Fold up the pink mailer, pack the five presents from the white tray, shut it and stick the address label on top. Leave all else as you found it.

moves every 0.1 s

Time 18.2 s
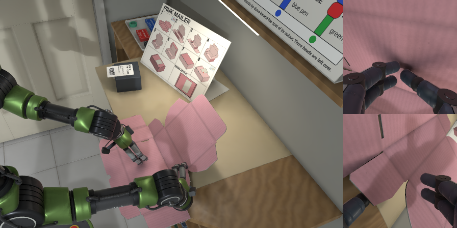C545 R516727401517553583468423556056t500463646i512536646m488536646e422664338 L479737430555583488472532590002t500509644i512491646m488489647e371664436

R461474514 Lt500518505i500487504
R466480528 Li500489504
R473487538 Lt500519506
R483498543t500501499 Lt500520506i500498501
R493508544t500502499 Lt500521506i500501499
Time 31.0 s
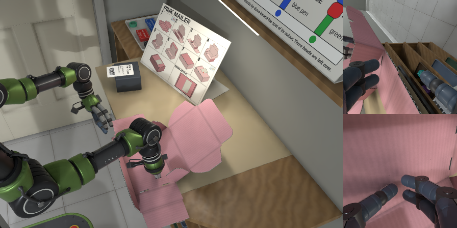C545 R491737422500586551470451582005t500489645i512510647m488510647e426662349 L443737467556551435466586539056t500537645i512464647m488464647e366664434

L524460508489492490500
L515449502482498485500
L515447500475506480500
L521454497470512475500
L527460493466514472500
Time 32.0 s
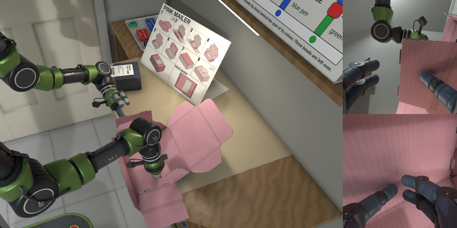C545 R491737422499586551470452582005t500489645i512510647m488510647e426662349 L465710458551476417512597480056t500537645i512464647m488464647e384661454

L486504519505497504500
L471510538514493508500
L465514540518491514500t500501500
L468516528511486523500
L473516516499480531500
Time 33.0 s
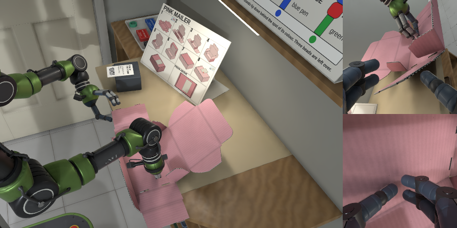C545 R491737422500586551470451582005t500489645i512510647m488510647e426662349 L448720471582518446460586467056t500537645i512464647m488464647e369664437

L482515503482471538500
L482515503482470538500
L483514502483472537500
L488510501488479527500
hold
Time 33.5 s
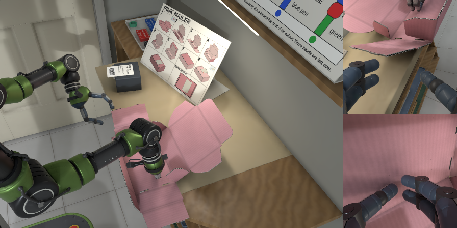C545 R491737422500586551470451582005t500489645i512510647m488510647e426662349 L441726473583546469446552434056t500537645i512464647m488464647e365664430

L498503500
L500501500499499502500
hold
hold
R497494496t500465505i500505500m500505500
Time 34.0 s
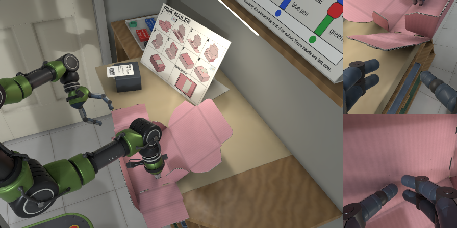C545 R491737422500586551470451582005t500489645i512510647m488510647e426662349 L440727473580552472446545428056t500537645i512464647m488464647e365664429

R497476496t500455502i500513500m500513500
R498459493498500501500t500449498i500520500m500520500
R503452490495500500500t500462496
R513455484488499498500t500493497
R523465476481498497500t500520500
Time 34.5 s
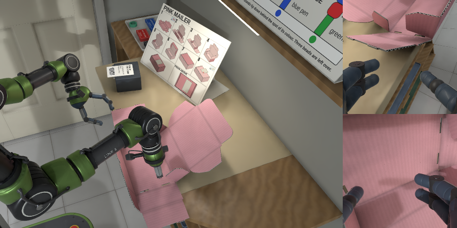C545 R492725420499588548471454584071t500440645i512528647m488528647e425663348 L440727473580553472446544428056t500537645i512464647m488464647e365664429

R530477471475497497500t500526501
R533483470473496497500t500521500
R532486470473496497500
R529488473475497497500
R520491480482498498500 L499500499
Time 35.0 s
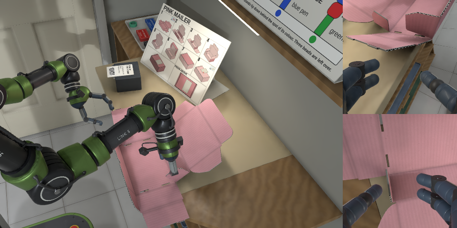C545 R505716407502599514465488593047t500467646i512531647m488531647e434659356 L440727473580553472446544428056t500537645i512464647m488464647e364664429

hold
hold
R501499498
hold
hold
hold
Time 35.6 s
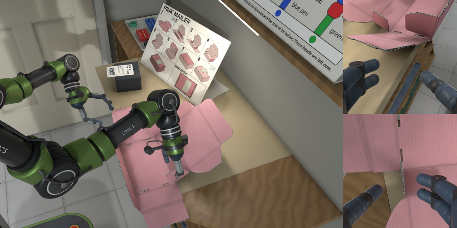C545 R508715405503600505464497593046t500468646i512531647m488531647e436658359 L440727473580553472446544428056t500537645i512464647m488464647e364664429

hold
R498499498
R498499497
hold
hold
hold
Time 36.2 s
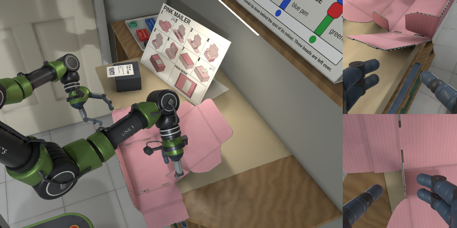C545 R507715404503600505464496593046t500468646i512531647m488531647e436658358 L440727473580553472446544428056t500537645i512464647m488464647e364664429

hold
R500514502496500510500
R501528504493500520500
R501539504492500523500
R501539503494500518500
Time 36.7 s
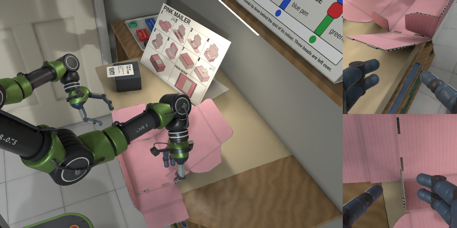C545 R507722405488599499464497593046t500468646i512531647m488531647e444653365 L440727473580553472446544428056t500537645i512464647m488464647e364664429

R500528501496500511500
R499515500
hold
hold
hold
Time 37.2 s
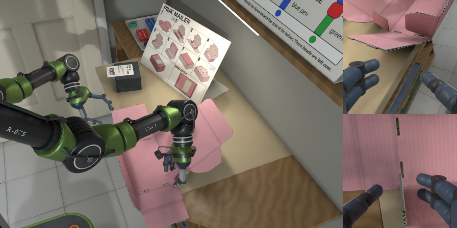C545 R507729405479598495465497593046t500468646i512531647m488531647e451648370 L440727473580552472446544428056t500537645i512464647m488464647e364664429

hold
Rt500504500i500496500m500496500 Lt500504500i500496500m500496500
Rt500505500i500495500m500495500
Rt500505500i500495500m500495500
Rt500505500i500495500m500495500
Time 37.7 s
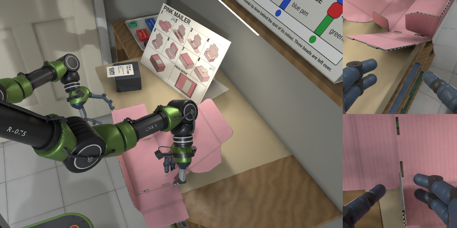C545 R507729405479598495465497593037t500472646i512526647m488526647e451648370 L440727473580553472446544428063t500540645i512461647m488461647e364664429

Rt500505500i500495500m500495500
Rt500505500i500495500m500495500
Rt500505500i500495500m500495500
Rt500505500i500495500m500495500
Rt500505500i500495500m500495500
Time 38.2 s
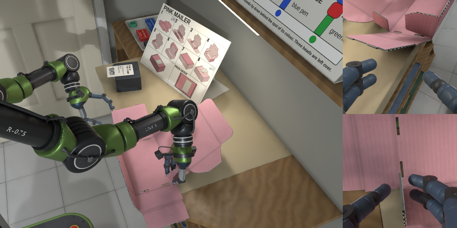C545 R507729405479598495465497593023t500480646i512519647m488520647e451648370 L440727473580553472446544428063t500541645i512460647m488460647e364664429

Rt500505500i500495500m500495500
Rt500505500i500495500m500495500
Rt500505500i500495500m500495500
Rt500505500i500495500m500495500
Rt500505500i500495500m500495500
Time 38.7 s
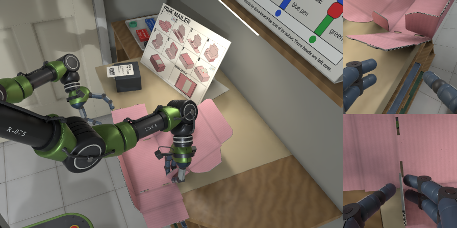C545 R507729405479598495465497593009t500487646i512513647m488513647e451648370 L440727473580553472446544428063t500541645i512460647m488460647e364664429

Rt500505500i500495500m500495500
Rt500505500i500494500m500494500
Rt500505500i500494500m500494500
Rt500501499i500499499m500499499
Rt500511494i500493496m500492495
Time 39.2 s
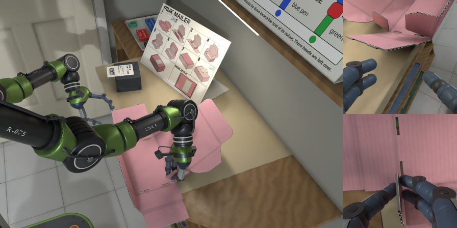C545 R507729406479598496464497593001t500491646i512508647m488509647e451648370 L440727473580553472446544428063t500541645i512460647m488460647e364664429

Rt500520488i500486492m500484491
Rt500526484i500481490m500479489
Rt500524485i500481490m500480490
R499500499501500498500t500523486
R494501499503500493500
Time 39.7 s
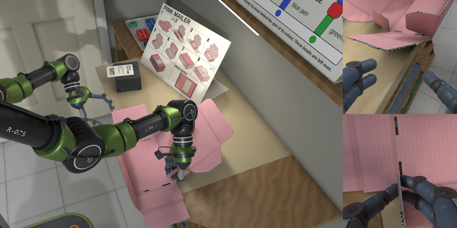C545 R507729406479598496465497593000t500493644i512507646m488507646e451649370 L440727473580553472446544428063t500541645i512460647m488460647e364664429

R489504498505500486500 L500500499499499501500
R485505496507500480500 L501503496494498504500
R483506495509500476500 L503507493489496507500
R483508494509500475500 L505510491485494509500
R483510494510500474500 L507512490483493511500
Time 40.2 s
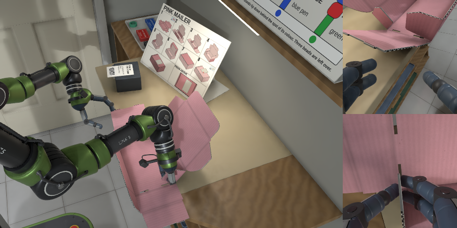C545 R503731405507600507464497593000t500493644i512507646m488507646e435658358 L441729471578555469447532422063t500541645i512460647m488460647e366664431

R484512494509500474500 L508512487482492510500
R485514494509500475500 L508512484482491508500
R487516495509500477500 L507509479483490504500
R489517495508499480500 L506507477486489500500
R492514496506499486500 L504504481491492498500
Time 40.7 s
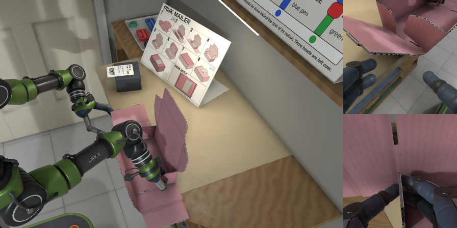C545 R499736403539590519463497593000t500494644i512508646m488507645e419664345 L444733464578553467456509411063t500541645i512460647m488460647e367664434

R495510497t500522487i500479489m500482491 L502502488
hold
hold
R498505498499500501500
hold
hold
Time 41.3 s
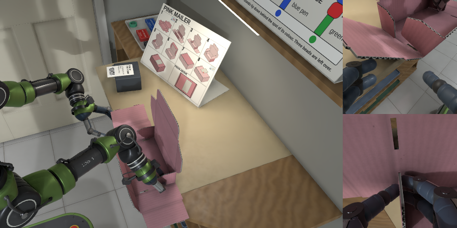C545 R498736403543588521462496592000t500494644i512508646m488507645e417664342 L445734462580551468459507409063t500541645i512460647m488460647e366664432

hold
L500499499
L501499499
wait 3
L500497499502505495500
L500495498504511490500
L501493498507515485500
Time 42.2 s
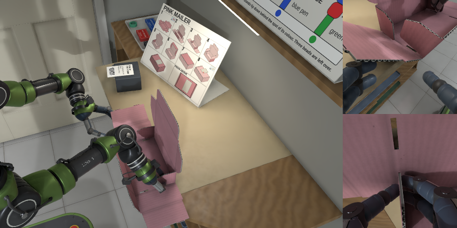C545 R498736403543588521462496592000t500494644i512508646m488507645e417664342 L445733462580549466457509410063t500541645i512460647m488460647e366664433

Rt500522488i500478488m500482492 L502492496508517482500
L504489488510516476500
L505487477511514470500
L507484468511511466500
L509483464511509466500
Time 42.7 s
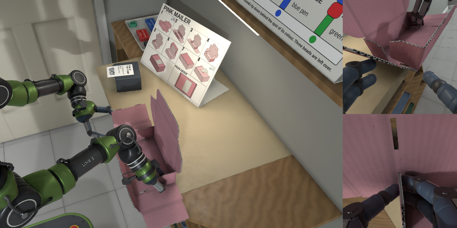C545 R498736403543588521462496592000t500493644i512507646m488507645e417664342 L447729456585526454447539425064t500541645i512460647m488460647e367664434

L510484465509506473500
L512487469507503481500
L514492480506501491500
L517495491507501497500
L519498499508502502500
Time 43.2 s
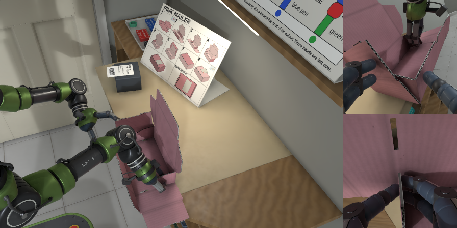C545 R498736403543588521462496592000t500493644i512508646m488507645e417664342 L453724446587510451455559433064t500541645i512460647m488460647e363664430

L519498502509503504500
L516498499516504508500
L512497495523506511500
L510497491530507514500
L508497490532508515500
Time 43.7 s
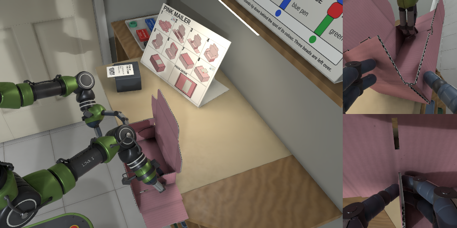C545 R498736403543588521462496592000t500493644i512508646m488507645e417664342 L458724446581532450444567451065t500541645i512459646m488460647e361664430

Rt500521488i500477487m500483492 L508498490533506517500i500501500
L508500491533505519500
L508502491533503520500i500502500
L508504491532502521500
L507508492531502522500
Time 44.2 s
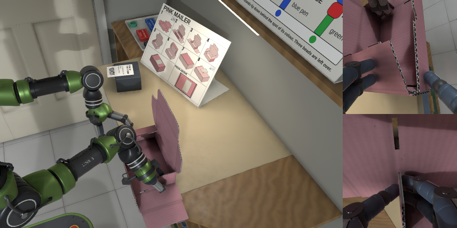C545 R498736403543588521462496593000t500493644i512508646m488507645e417664342 L461724443566566465426565482065t500541645i512459646m488460647e359664433

L505510494530503523500i500502501
L496508496525510519500
L487505498519518515500i500499500
L481504502518529510500i500499500m500503500
L483504506519538506500m500506500
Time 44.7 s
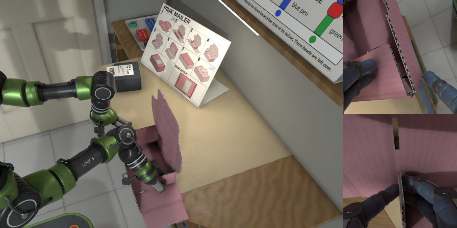C545 R498736403543588521462496592000t500493644i512508646m488507645e417664342 L459727442543589486412545516067t500541645i512460647m488455647e366664436

L490504510520543501500m500507500
L499504512518542498500m500508500
L510505511514533498500m500508500
L518506509509520500500i500502499m500507500
R499505498 L524507505505504504500i500503499
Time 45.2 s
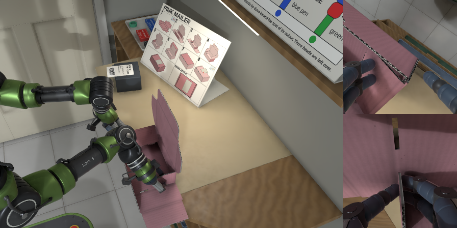C545 R498736403543588521462496592000t500493644i512508646m488507645e417664342 L459728445537592486431537562065t500541645i512459647m488460646e365664436

L525507502503492508500
L519505500502490508500i500500501
Ri500476486
Li500499500
Lm500502500
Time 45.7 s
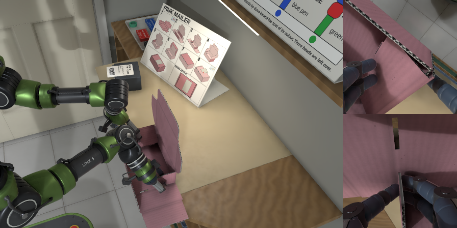C545 R498736403543588521462496592000t500493644i512508646m488507645e417664342 L466730446531595491426530560063t500541645i512460647m488462646e376664437

L499501500500499501500
Lm500501500
hold
L501501500500501502500t500496500i500504500
L506504499500508510500t500495500i500505500m500501500
L511507499501516517500t500495500
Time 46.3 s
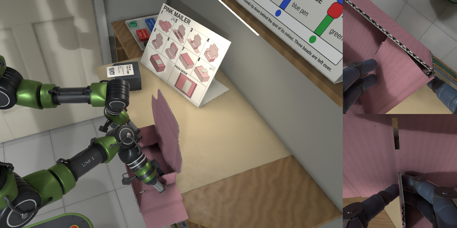C545 R498736403543588521462496592000t500493644i512508646m488507645e417664342 L466730446530595491425529560061t500540645i512461646m488462646e378664437

L511509501503520519500t500495500i500505500m500500501
L507507504505521515500t500495500i500505500
L502506506506521508500t500495500
L499504506506521501500t500495500i500505500m500501500
L498503507504521496500t500495500i500500501m500500499
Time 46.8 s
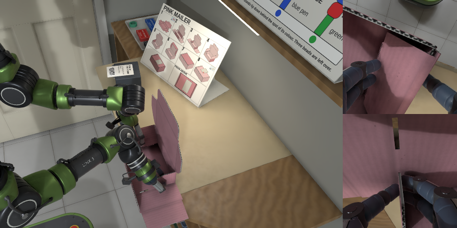C545 R498736403543588521462496592000t500493644i512507646m488507645e417664342 L469733448508599491442512581051t500532646i512466646m488460647e389662437

L497502508502520492500t500495500i500500501
L497502508501518490500t500495500i500501500
L497503506500515489500t500495500i500501499
L498502504499510491500t500495500i500501499
Rt500520489i500476485 L499501502498506494500t500495500i500501499
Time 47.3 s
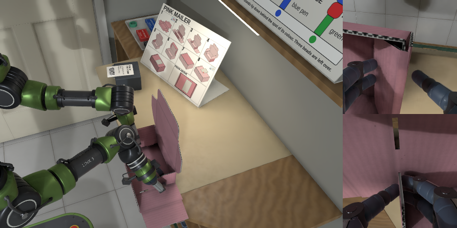C545 R498736403543588521462496592000t500493644i512507646m488507645e417664342 L469734450518598489464516592047t500524646i512461647m488460646e380664437

L499501502497503497500t500495500i500501500m500500501
L499500502497501498500t500495500i500501500
L498500502496501498500t500495500i500501500
L498500502495501498500t500495500i500500499
L498500502494501497500t500495500
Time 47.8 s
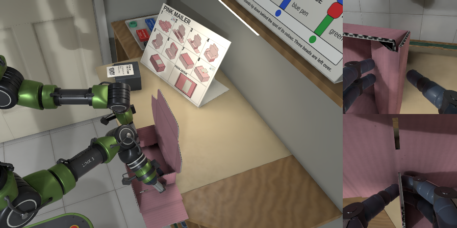C545 R498736403543588521462496592000t500493644i512507646m488507645e417664342 L468734451521597484467522592041t500517646i512458647m488459647e378664437

L498500503493501497500t500495500i500500499
L498500503492501497500t500495500i500501500m500500499
L499500503492501497500t500495500i500501501
L499500502494501497500t500495500i500501501m500500499
Lt500490495i500511499m500510499
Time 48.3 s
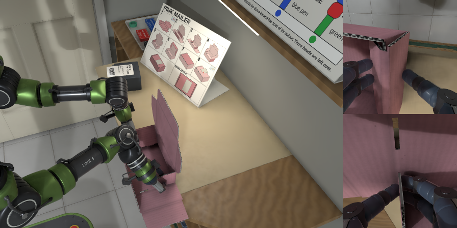C545 R498736403543588521462496592000t500493644i512507646m488507645e417664342 L468734452524594474470532590038t500511646i512455647m488457646e375664438

Lt500480488i500523497m500521497
Lt500472481i500531494m500529495
L500499499500500500500t500476484i500524495m500523495
Ri500476485m500485493 Lt500477487i500520495m500520495
Li500520495
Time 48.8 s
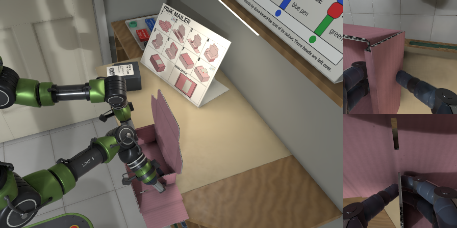C545 R498736403543588521462496593000t500493644i512507646m488506645e417664342 L468734452525593473470534589016t500502641i512468645m488469645e375664438

L501499499498500499500
L501499499496500499500m500520495
L501499500495501498500
L501499500494501498500
L501499500494501497500t500479487i500522494m500521494
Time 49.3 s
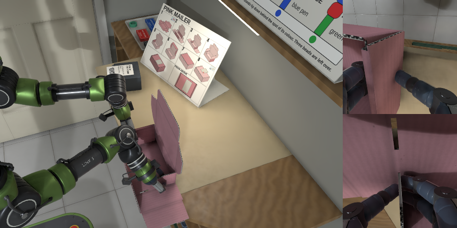C545 R498736403543588521462496593000t500493644i512507646m488506645e417664342 L467735452526592469471538588016t500501641i512468646m488469646e374664438

L501499500494501497500
L501499500494501497500
L501499501494501497500t500480489m500522494
L501498500
L501498500497500499500
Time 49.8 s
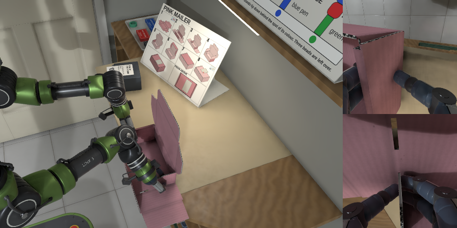C545 R498736403543588521462496593000t500493644i512507646m488506645e417664342 L467735453528588462474545585012t500499641i512471646m488471646e374664438

hold
hold
hold
Lt500478488i500521493m500521494
hold
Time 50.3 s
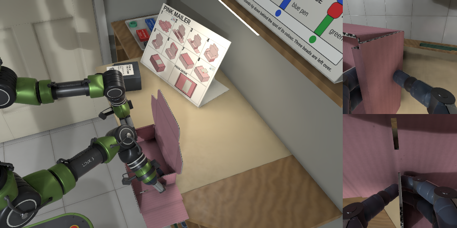C545 R498736403543588521462496593000t500493644i512507646m488506645e417664342 L467735453528588461474546585009t500499642i512473645m488473645e374664438

hold
Lt500479487i500519493m500519493
Lm500520493
hold
Lt500480488
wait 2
L503499496504499501500
L503500495509499503500
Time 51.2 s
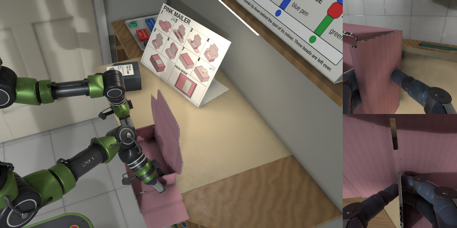C545 R498736403543588521462496593000t500493644i512507646m488506645e417664342 L467735453528588463473545585004t500497642i512475645m488475646e374664438

L504500493514498505500
L504501492515498505500
L504503492516498505500
L503505493515498505500
Ri500476485m500486494 L503507494512498504500t500478485m500517493
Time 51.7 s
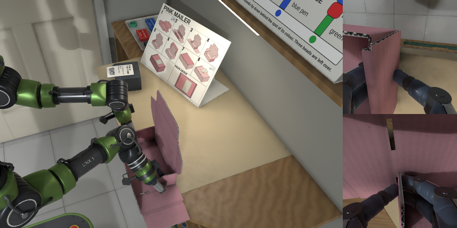C545 R499737403543588521463497593000t500492644i512507645m488505645e417664342 L467736452522596482468525591004t500498643i512477644m488477645e376664437

L502509495508499503500t500479486m500517494
L502510496t500475481i500516495
L502509496502500501500
L502509496
hold
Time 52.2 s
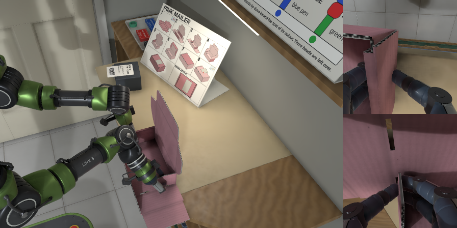C545 R498737403543588521463497593000t500492644i512507645m488505645e417664342 L467736452520597488467518593003t500496641i512476644m488476644e378664437

hold
Rt500516492i500481489m500490496 Lt500482488i500513496m500514496
Rt500506498i500493497m500497499 Lt500494497i500505499m500505499
Rt500499500i500501500m500501500 Lt500501500i500499500m500499500
Rt500498500i500502500m500502500 Lt500502500i500498500m500498500
Rt500497500i500504500m500503500 Lt500503500i500497500m500497500
Rt500497500i500505501m500505500 Lt500503499i500496500m500496500
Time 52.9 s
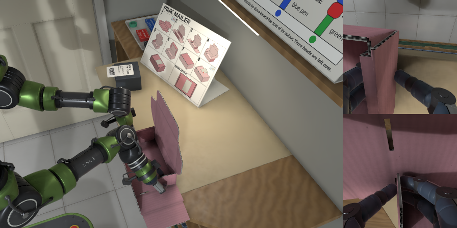C545 R499737403543588521462496593002t500488645i512507644m488507645e417664342 L468738451519597489467517593010t500501642i512474644m488474645e379664437

Rt500487500i500516502m500514501 Lt500523501i500488501m500488501
Rt500476500i500528502m500522501 Lt500530502i500490502m500490502
Rt500476500i500534502m500524501 Lt500529503i500494502m500494502
Rt500485500i500538500m500518500 Lt500518502i500500501m500501501
Ri500533499m500510500 Lt500513502i500504500m500505500
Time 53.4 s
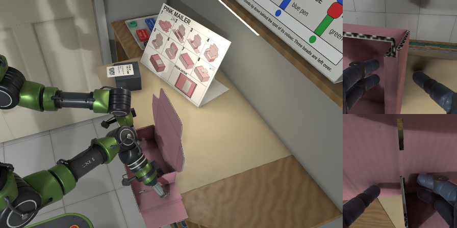C545 R498737402542588521462496592054t500464645i512537644m488533646e417664342 L468738451519597489467517593044t500527643i512465646m488465647e379664437

Ri500525499 Lt500511502i500506500m500506500
Rm500502500 Li500507500m500506500
Rt500504500i500496502m500498500 Lt500510503i500505500
Rt500513498i500480502m500491499 Lt500510503
Rt500523495i500470500m500483497 Lt500510503
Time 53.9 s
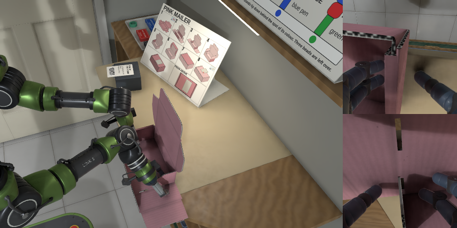C545 R498737403542588521462496592059t500467645i512552645m488533646e417664342 L469737451519598489467517593040t500528644i512472646m488472647e379664437

R499499498501500501500t500525492i500468498m500481495 L499503501501499499500t500510503
R498481494508501509500t500489502i500490501m500508501 L505501501504499495500
R497461488516502518500i500500502 L512499501508498491500
R494454476525504525500i500508502 L518497500511498487500t500510502
R490463462529506529500i500505501 L520496500513498485500t500506501
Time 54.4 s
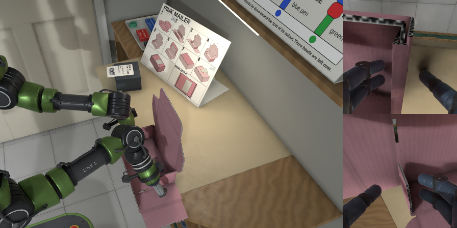C545 R497727399526590535468473591052t500465645i512533647m488534647e414664338 L472737452528596498466511593048t500537647i512472646m488472647e378664437

R487476451531509531500i500503500 L519497499513498485500
R485485446532511530500 L517498499511499486500t500494499
R478493448530514524500 L512504499508499490500t500492498
R470499453527518517500 L506509500t500492498
R461504461521521510500 L502508500
